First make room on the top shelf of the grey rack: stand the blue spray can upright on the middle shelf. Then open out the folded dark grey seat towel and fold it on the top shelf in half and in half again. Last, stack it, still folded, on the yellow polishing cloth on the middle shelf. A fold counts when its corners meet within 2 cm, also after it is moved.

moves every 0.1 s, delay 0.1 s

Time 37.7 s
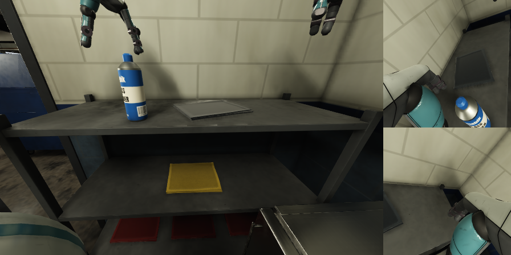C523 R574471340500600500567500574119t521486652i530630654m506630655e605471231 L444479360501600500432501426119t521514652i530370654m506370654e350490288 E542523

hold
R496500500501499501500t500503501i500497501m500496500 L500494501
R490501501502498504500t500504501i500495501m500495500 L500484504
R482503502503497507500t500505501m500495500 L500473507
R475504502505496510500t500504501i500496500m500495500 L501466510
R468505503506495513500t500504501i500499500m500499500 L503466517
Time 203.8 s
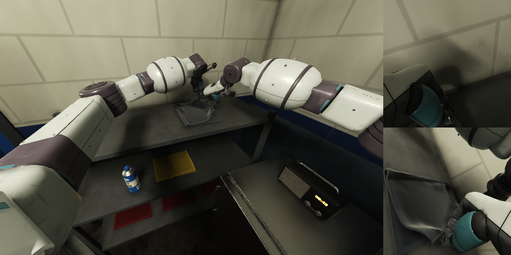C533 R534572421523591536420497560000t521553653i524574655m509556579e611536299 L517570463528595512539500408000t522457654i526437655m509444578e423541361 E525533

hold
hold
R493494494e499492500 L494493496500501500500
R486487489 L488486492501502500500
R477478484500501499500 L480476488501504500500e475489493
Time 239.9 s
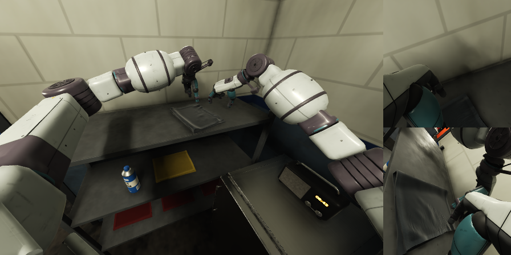C533 R540566415501590544404489526055t521506653i521609655m509554592e609567298 L504564437522597511542501409052t521491654i521393655m508446593e402537354 E525533

hold
hold
R501500500
hold
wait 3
R505499507502497500500t500504500i500498500 L501504492500502500500t500505500i500495500
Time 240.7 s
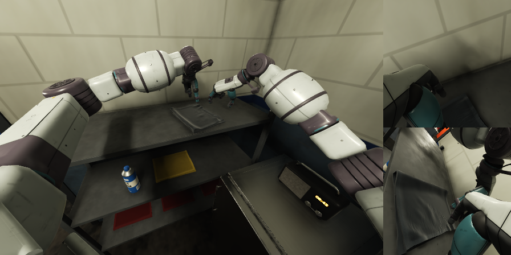C533 R541566415501590544404489526055t521506653i521609655m509554592e610566298 L504564437522597511542501409052t521491654i521393655m508446593e403537354 E525533

R511498516503493499500t500508500i500495500 L503508484500504500500t500509500i500492500
R518496525504489499500t500510500i500491500 L504511479500505500500t500511500i500489500
R521495530506487499500t500511500i500490500 L505512479500505500500t500511500i500489500
R523495533507487498500t500510500i500489500 L504514479500505500500t500511499i500490499
R521495531506488498500t500505500i501495500 L505514480499506500500t500510498i501491498e491503495
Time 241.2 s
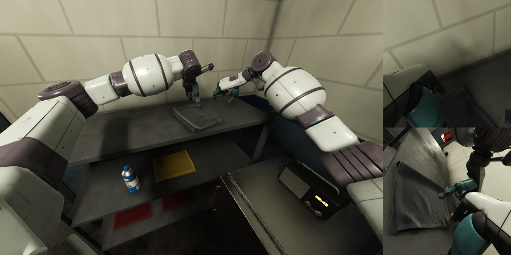C533 R547564425495587549401488511040t521516653i521600655m509554592e604563302 L505568429522597510536501407070t521503654i521380655m508446593e399540352 E525533

R516494524505490498500t500498500i500499500 L503513485e493502496
R511496516504493499500t500499500i500498500 L502513489499502500500e495503498
R506501507502497499500t500501500i500496500 L502516492e497506499
R503500503t501512499i502486498m500500498 L502515495
Rt500501500i500500499m500500501 L503512497
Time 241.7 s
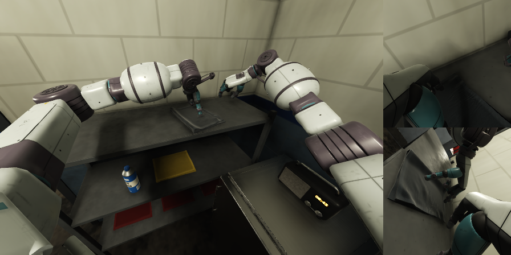C533 R555563436488583554401490494033t521520653i522593655m509554592e594554308 L507576422522597508531501405084t521513652i522371653m508446593e396542351 E525533

Rt499500500 L501514497500500500500
Ri499507501 L500510498
Rt500499500
hold
hold
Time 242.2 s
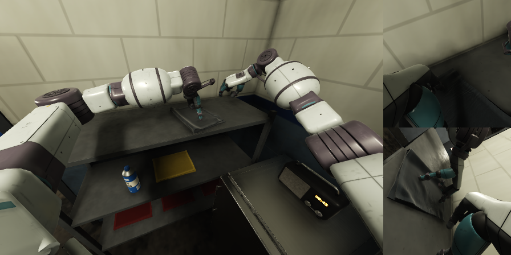C533 R555562436489583554401491495030t521523653i522594655m509554593e594553308 L508580421523597508531501405085t521513652i522371653m508446593e395544351 E525533

hold
hold
hold
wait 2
R501500501
hold
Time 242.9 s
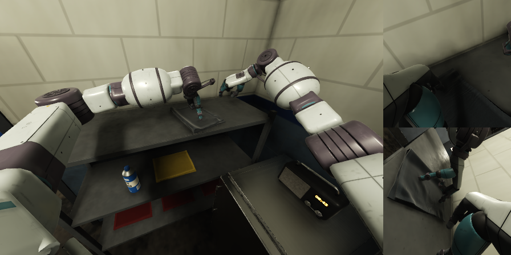C533 R555562436489583554401491495030t521523653i522594655m509554593e594553308 L508581421523597508531501405085t521513652i522371653m508446593e395544351 E525533

hold
hold
hold
hold
hold
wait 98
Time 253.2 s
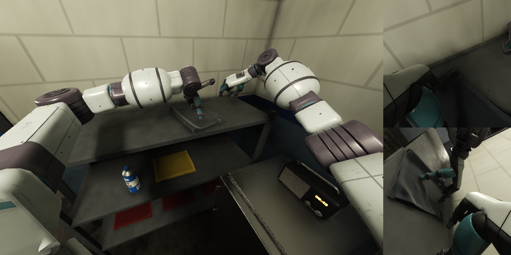C533 R555562436489583554401491495030t521523653i522594655m509554593e594553308 L508581421523597508531501405085t521513652i522371653m508446593e395544351 E525533

hold
hold
hold
hold
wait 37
L509495502
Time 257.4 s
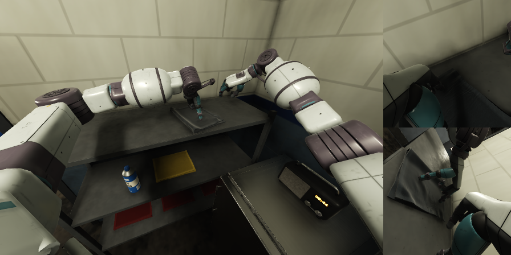C533 R555562436489583554401491495030t521523653i522594655m509554593e594553308 L508581421523597508531501405085t521513652i522371653m508446593e395544351 E525533

L518490504
L527489505501500500500
L532493504502499501500e528494512
L535497503503499501500e532495513
L535499503504499501500e532497512
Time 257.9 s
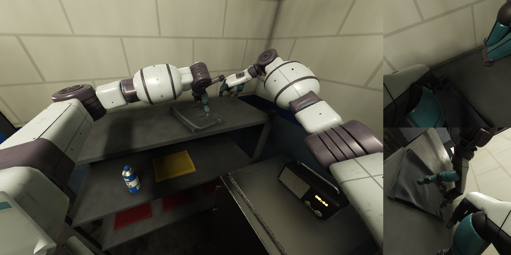C533 R555563436489583554401491495030t521523653i522594655m509554593e594553308 L520577422522597510531502405085t521513652i522371653m508446593e405543355 E525533

L531501503504499501500e530499510
R499499500 L528501502e526499508
L521505502502500500500
L513511501
L505509501
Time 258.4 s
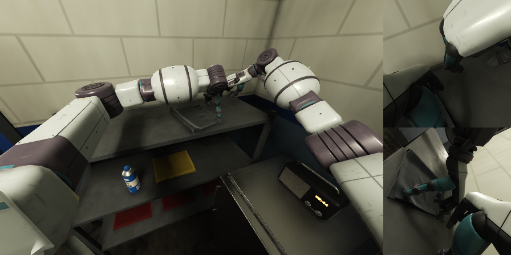C533 R555562436489583554401491495030t521523653i522594655m509554593e594553308 L534578424521597514532507406085t521513652i522371653m508446593e419542360 E525533

hold
L500499500
hold
hold
L500501500
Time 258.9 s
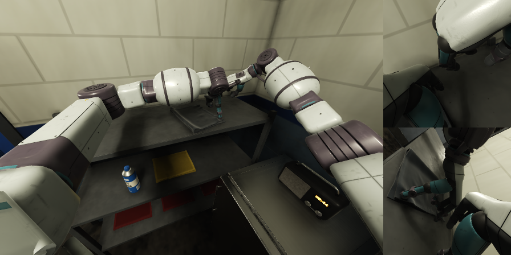C533 R555562436489583554401491495030t521523653i522594655m509554593e594553308 L535579424521597515532507406085t521513652i522371653m508446593e421543360 E525533

hold
hold
hold
hold
hold
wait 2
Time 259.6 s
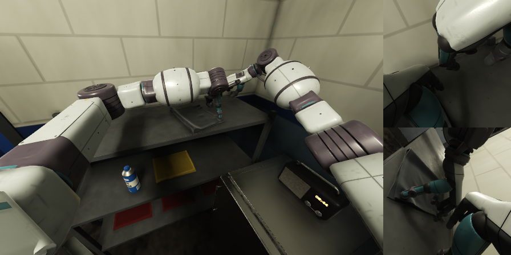C533 R555562436489583554401491495030t521523653i522594655m509554593e594553308 L535579424521597515532507406085t521513652i522371653m508446593e420543360 E525533

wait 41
L501501499
L502502499
L502502499
L502502499
hold
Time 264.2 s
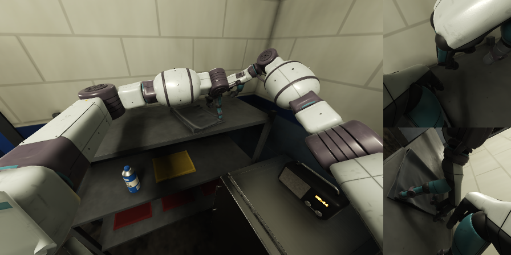C533 R555562436489583554401491495030t521523653i522594655m509554593e594553308 L535580424521597515532508406085t521513652i522371653m508446593e421543360 E525533

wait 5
Lt501501500
hold
hold
hold
L501500499
L502500498
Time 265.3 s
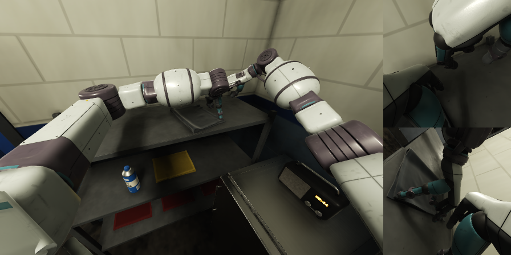C533 R555562436489583554401491495030t521523653i522594655m509554593e594553308 L536580423521597515532507406085t522514652i522371653m508446593e421543360 E525533

L503500497t499500500
L503500497
L503500496
L502500496
L502500497
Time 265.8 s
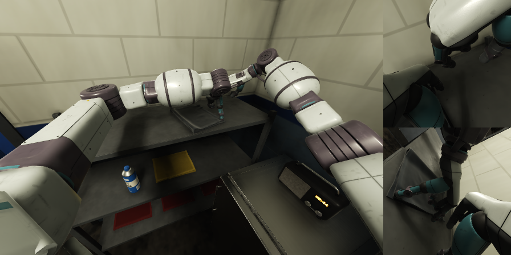C533 R555562436489583554401491495030t521523653i522594655m509554593e594553308 L537580422521597515532507406085t521514652i522371653m508446593e422543360 E525533

L502500498
L502501498
L502501498
hold
hold
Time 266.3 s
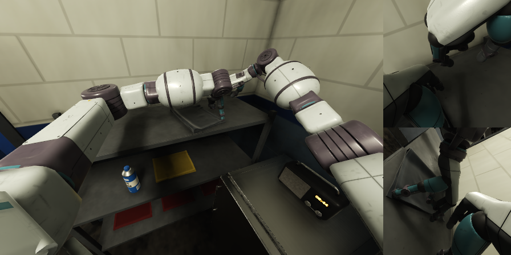C533 R555562436489583554401491495030t521523653i522594655m509554593e594553308 L538580421521597515532507406085t521514652i522371653m508446593e423544361 E525533

hold
L496491500
L491484501
L480486501499500500500e482492495
L470494500498501500500e472495492
L463498500497502499500e465500489
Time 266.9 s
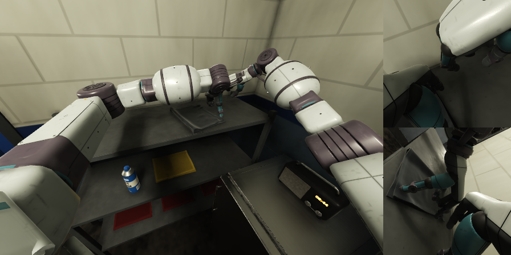C533 R555562436489583554401490495030t521523653i522594655m509554593e594553308 L534576421521597514532507406085t521514652i522371653m508446593e419542360 E525533

L461501501497502499500e464503488
L463502501497501499500e466502487
L467504500497501499500
R501499500 L474505500
L481510499
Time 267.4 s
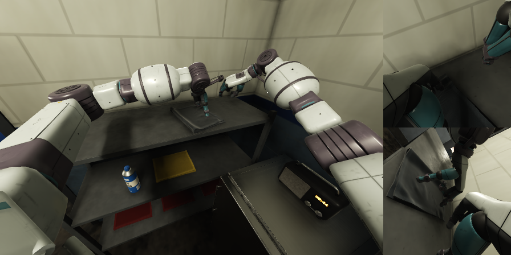C533 R555562436489583554401491495030t521523653i522594655m509554593e594553308 L515577421523597509530502404085t521514652i522371653m508446593e402542353 E525533

L486512498
L489512499
L494508500
hold
hold
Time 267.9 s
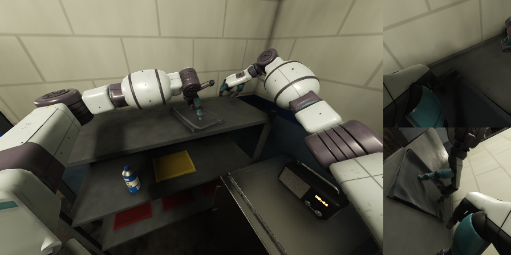C533 R555562436489583554401491495030t521523653i522594655m509554593e594553308 L508582420523597509529501404085t521514652i522371653m508446593e395545350 E525533

hold
L500502500
L500504500
L500504500
L500503500500501500500
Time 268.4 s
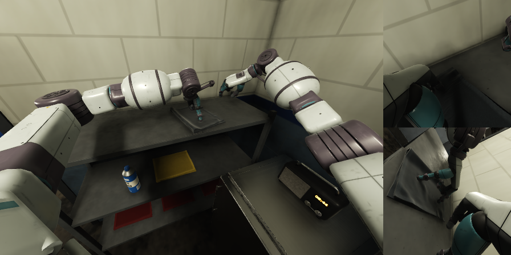C533 R555562436489583554401491495030t521523653i522594655m509554593e594553308 L508582420523597508529501404085t521514652i522371653m508446593e395545350 E525533

L500502501500504501500t500499500
L501501503500508503500
L502501505499512504500i499500500
L502501506499515504500
L502501506500516505500
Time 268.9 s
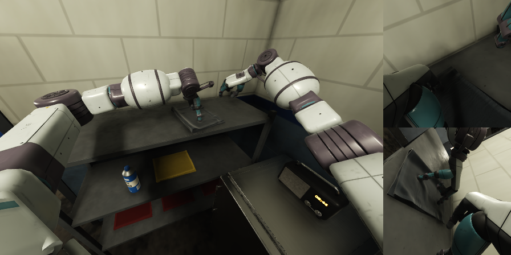C533 R555562436489583554401491495030t521523653i522594655m509554593e594553308 L508583421520598505519501402086t522514651i522371653m508446593e394545350 E525533

L502501506500517505500
L502501506500518505500
L502501506501518504500t498498500i501500500
L502501506501518504500
L502501506501518505500
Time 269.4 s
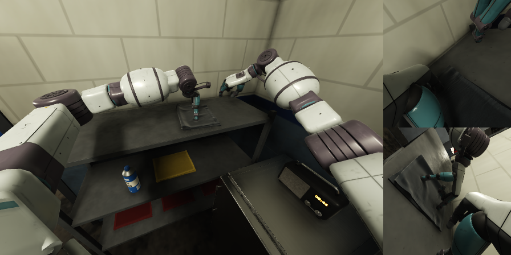C533 R555562436489583554401491495030t521523653i522594655m509554593e594553308 L509583424512599500488501401085t522514651i521371653m508446593e394545350 E525533

L502501506502518505500
L502501505502518504500i501497499
L502501505502518504500i501496499
L502502505502518504500t499497500
L503502505502518504500t499495501i500496499
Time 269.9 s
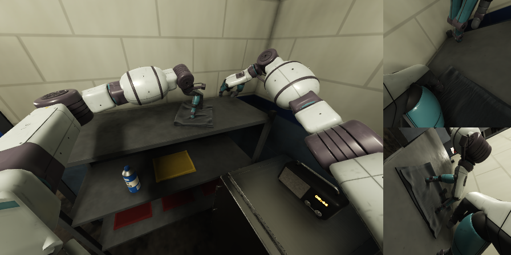C533 R555562436489583554401491495030t521523653i522594655m509554593e594553308 L510582426503600500457501410084t521513651i522372653m508446593e394545350 E525533

L503501505503518504500
L502501505503518504500
L502502505504517504500t500498501
L502501505504517503500
L502501504504518503500
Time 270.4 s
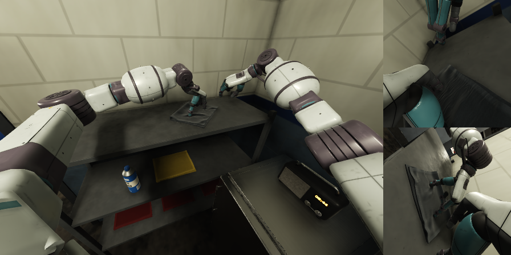C533 R555562436489583554401491495030t521523653i522594655m509554593e594553308 L511583429495600506431501428082t521510652i522370653m508446593e396546351 E525533

L502501504504518503500
L502501504504518502500t501498500i500499500
L502501505504518502500
L501501505504518502500
L501501504505517502500
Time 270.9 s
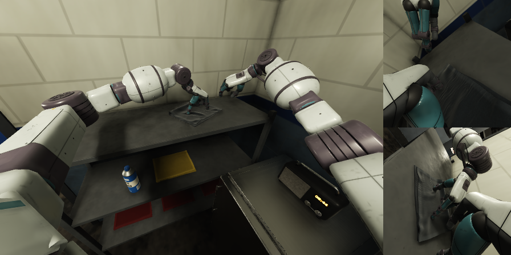C533 R555562436489583554401491495030t521523653i522594655m509554593e594553308 L512582431493599515411501454081t522509652i522370652m508446593e398547352 E525533

L501501504505517501500
L501501504504517501500
L501501504504515501500i499501500
L501501503503512500500
L500501502502508500500
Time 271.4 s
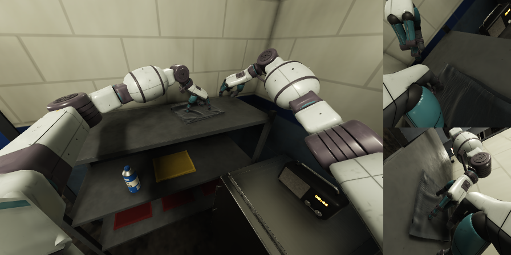C533 R555562436489583554401491495030t521523653i522594655m509554593e594553308 L512582434496597525401500483080t522508652i522370652m508446593e400550353 E525533

L500500501501504500500t499500500
Li501501501
hold
hold
hold
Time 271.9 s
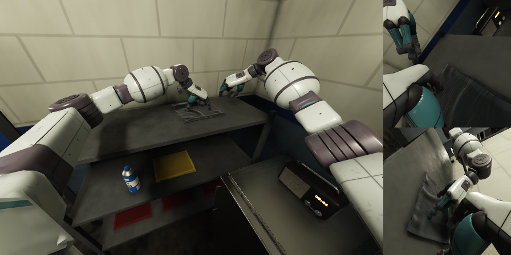C533 R555562436489583554401491495030t521523653i522594655m509554593e594553308 L513582434498596527400501490080t522509652i521371653m508446593e400550353 E525533

L500501500
Li501500500
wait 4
Lt501499500
hold
Li500500499
Li500501500
Li500502500
Li500503501
Li500505501
Li500506502
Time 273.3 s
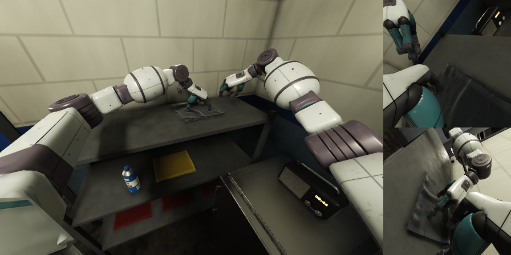C533 R555562436489583554401491495030t521523653i522594655m509554593e594553308 L513582434498596527400501490079t522508652i522373653m508446593e400550353 E525533

Li500507502
Li500506502
Li500506502
hold
Li501504501
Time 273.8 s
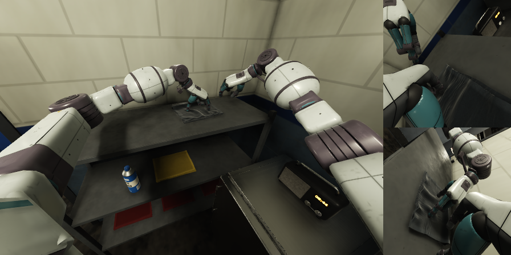C533 R555562436489583554401491495030t521523653i522594655m509554593e594553308 L513582434498596527400501490075t522508652i522380655m508446593e400550353 E525533

hold
Li501501500
hold
hold
Li501500500
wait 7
Li500501500
hold
hold
hold
hold
hold
Li500502501
hold
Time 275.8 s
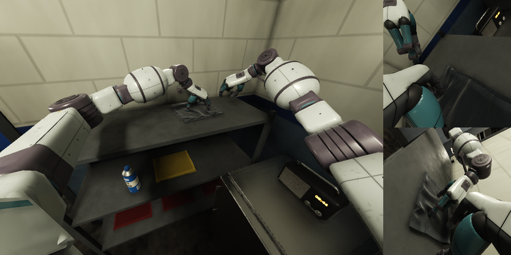C533 R555562436489583554401491495030t521523653i522594655m509554593e594553308 L513582434498596527400501490074t522508652i522381655m508446593e400550353 E525533

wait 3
Li501500500
hold
Li500499499
Li500498499
hold
hold
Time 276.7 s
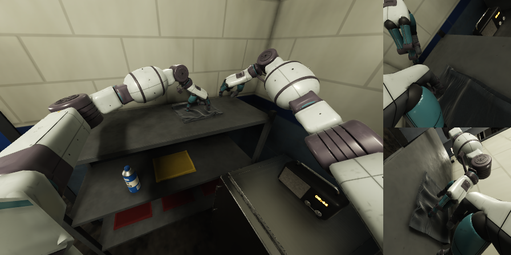C533 R555562436489583554401491495030t521523653i522594655m509554593e594553308 L513582434498596527400501490075t522508652i522379655m508446593e400550353 E525533

Li500501501
hold
Li501502501
Li501502500
Li501501500
hold
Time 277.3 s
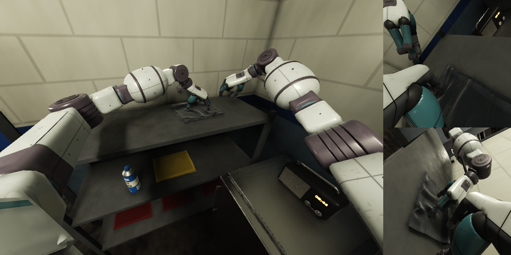C533 R555562436489583554401491495030t521523653i522594655m509554593e594553308 L513582434498596527400501490075t522508652i522380655m508446593e400550353 E525533

hold
hold
hold
Li500501500
hold
hold
hold
Li500502501
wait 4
Li501500500
hold
Li500499500
Li500499499
hold
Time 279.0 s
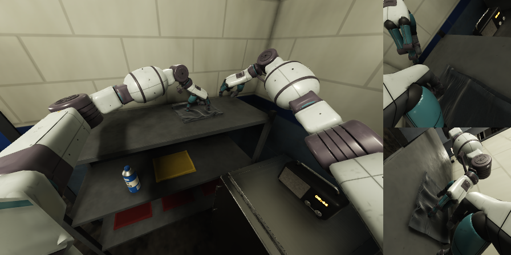C533 R555562436489583554401491495030t521523653i522594655m509554593e594553308 L513582434498596527400501490075t522508652i522380655m508446593e400550353 E525533

Li500499499
hold
Li500501500
Li500502501
hold
Li501503501
Li501503501
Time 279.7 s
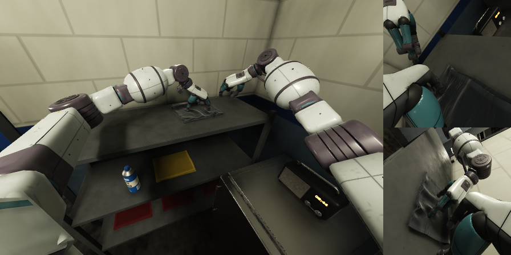C533 R555562436489583554401491495030t521523653i522594655m509554593e594553308 L513582434498596527400501490075t522508652i522379655m508446593e400550353 E525533

Lt501500500i501503501
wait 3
Lt501500500
Lt502500500i500501500
hold
hold
Li500501500
hold
Lt502500500
hold
L500498500
L500495500
L500490501
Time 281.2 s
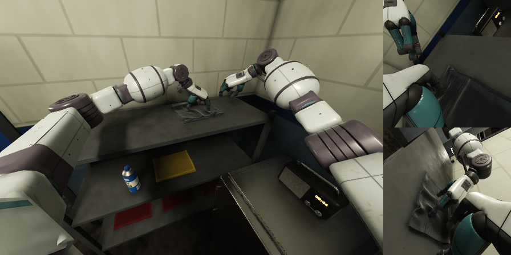C533 R555562436489583554401491495030t521523653i522594655m509554593e594553308 L513581434498596527400501491075t525509652i522380655m508446593e400550353 E525533

L500483501t498503500i500496499
L500483500t497505500i500491498
L500490500t497504500i500491498
Li500494499
hold
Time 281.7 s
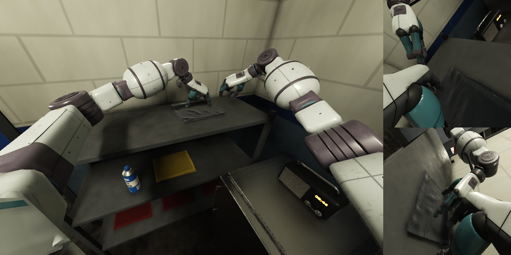C533 R555562436489583554401491495030t521523653i522594655m509554593e594553308 L513575434498596527400501490084t522514652i522372653m508446593e401548354 E525533

hold
R491503496500496499500 L497499505501497500500t499492502i499502501
R482505490500492499500 L495497509502493500500t499489501i499504501
R474507486500489498500 L492495515503489500500t500487501i500508501
R471508485500488498500 L490494518504486500500t500489500i500510501
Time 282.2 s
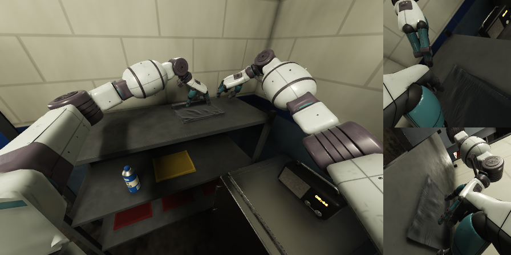C533 R550564434486583554401492487030t521523653i522594655m509554593e593554308 L511574437496596528401501484073t521504654i521375654m508446593e401548353 E525533

R468509485499487497500 L490495520504484500500t500490500i500510500
R469510485499487497500 L491497519504485500500t500490500i500510500e498493499
R469510485499487498500 L491499518504489500500t500489500i500510500
R470512485499489499500 L491500518503493500500t500489500i500510500
R470515487500493499500 L493504518t500490500i500510500
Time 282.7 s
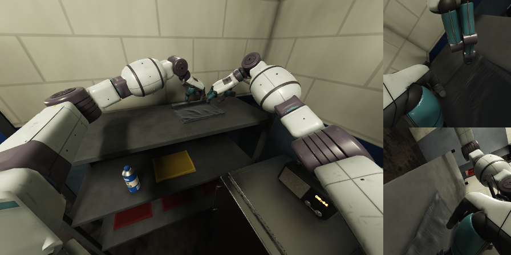C533 R533569425478584549406496465030t521523653i522594655m509554593e588558310 L506572447489594532408503461048t521488653i521392655m508446593e400545353 E525533

R471517489e498516498 L494506517t500491500i500511500
R475516491e500514498 L496505511t500503500i500501500
R482511493 Lt500495499i500507499m500500498
R490507495 Lt500501500i500502500m501500500
Lt500496500i500505500
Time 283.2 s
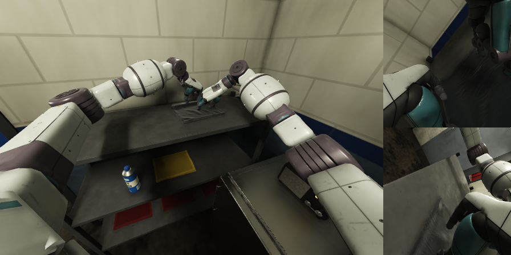C533 R520576420477584548408497461030t521523653i522594655m509554593e587565309 L504574453489594532409503459035t522480653i521404654m508446592e402546354 E525533

Lt500494500i500506500m500499500
Lt501484498i502516498m500500496
Lt500499500i500500501m499500500
L500500500i499495500
Lt499508501
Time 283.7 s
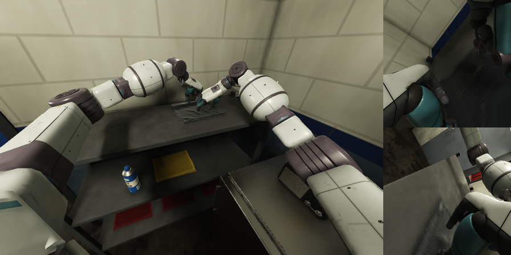C533 R520576420477584548408497461030t521523653i522594655m509554593e587566309 L504574453489594533409503459022t522472653i522412655m508446591e402546354 E525533

Lm500500501
Li500499500
hold
R499505500 L499505500
R497512500 L498511500499501501500
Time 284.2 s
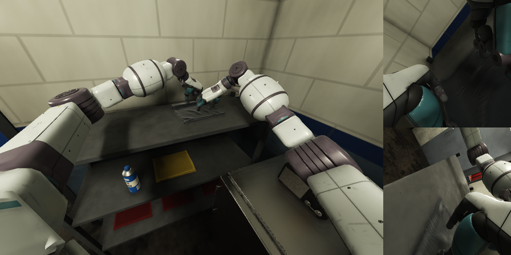C533 R520576420477584548408497461030t521523653i522594655m509554593e587566310 L504574453489594533409503459031t521477653i522406654m508446593e402546354 E525533

R496517500 L497516500499501502500
R496516500 L498516500499501502500
R498512500 L498512500
L499506499
hold
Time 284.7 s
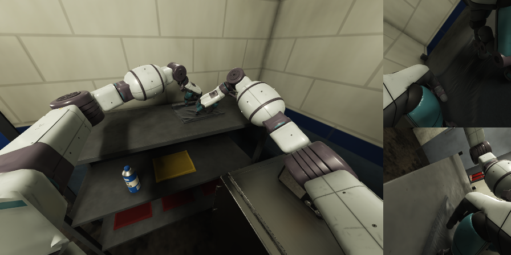C533 R518583420477585548408497461030t521523653i522594655m509554593e586571309 L502581453487594531408500461031t521477653i522406654m508446593e402548353 E525533

hold
hold
hold
R500503501 L500502501
R500506501 L500506501
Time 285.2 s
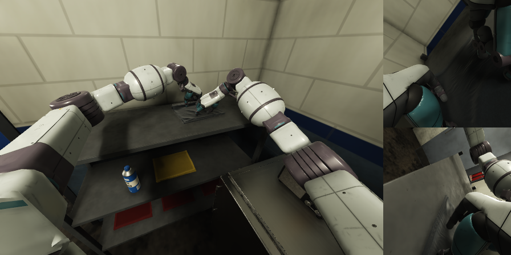C533 R519583420477584548408497461030t521523653i522594655m509554593e586571309 L502581452487594532408501461031t521477653i522406654m508446593e401548354 E525533

R499507501 L500508501
R499505502 L500506501
L499505502t501500500
L499504502
R500503502 Lt502500500
Rt502500501
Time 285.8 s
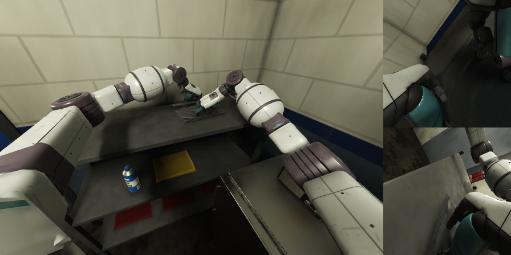C533 R518585421477584549408497461030t520523653i522594655m509554593e586572309 L503582453487594532408501461031t520477653i522407654m508446593e402549354 E525533

Rt503500501i500499500
Li500501501
Lt503500500
Rt504500500
hold
R500504502499500500500t502504500i500496500 Lt501497500i501505500
R500503502t501505500i500495500 Lt501495500i501507499
Ri501494500 L500503501i501508499
Rt502505500i501494500 Lt501496500i501507500
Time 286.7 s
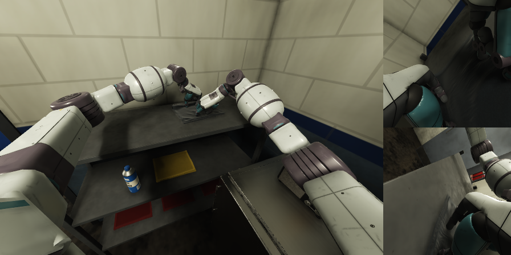C533 R519585421477584548408498461027t519525653i522591655m509554593e586571309 L502582453487594532408501461028t521476653i522409655m508446593e401549354 E525533

Ri501494500 Lt501496500
Rt502505500i501494500 Lt501496500i501505500
Rt502505500i501494500 Lt501496500i501506500
Rt502505500i501494500 Lt501496500i501506500
Rt502505500i501494500 Lt501495500i501506500
